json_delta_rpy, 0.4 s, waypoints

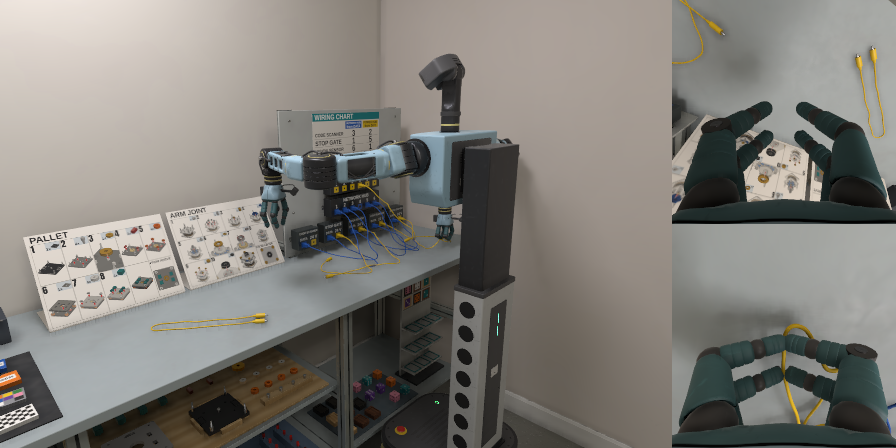R 309 -394 21, -4 -1 -100, -26 96 0, 0, tips 19 -4 110, 19 6 110, -19 8 109, -19 -8 109. L 436 453 251, 1 0 -100, -42 91 0, 24, tips 18 20 131, 19 -20 131, -19 -20 131, -19 20 131. Base. Camera -795 1304 626, 71 -66 -25, -68 -73 -2

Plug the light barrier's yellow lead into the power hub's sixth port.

{"right": {"position": {"x": -64.4, "y": -28.1, "z": -11.5}, "rotation": {"roll": 0.1, "pitch": 0.4, "yaw": 0.0}, "thumb": {"thumb_x": 0.0, "thumb_y": 8.5, "thumb_z": -7.2}, "index": {"index_x": 0.0, "index_y": -12.6, "index_z": -10.4}, "middle": {"middle_x": 0.0, "middle_y": -12.3, "middle_z": -9.6}, "ring": {"ring_x": 0.0, "ring_y": 12.1, "ring_z": -9.3}}, "left": {"position": {"x": 0.4, "y": -0.1, "z": -0.1}, "grip": 0.22, "thumb": {"thumb_x": 0.4, "thumb_y": 0.2, "thumb_z": -0.4}, "index": {"index_x": 0.0, "index_y": -1.2, "index_z": -0.3}, "middle": {"middle_x": 0.0, "middle_y": -0.4, "middle_z": -0.5}, "ring": {"ring_x": 0.0, "ring_y": 0.6, "ring_z": -0.4}}}
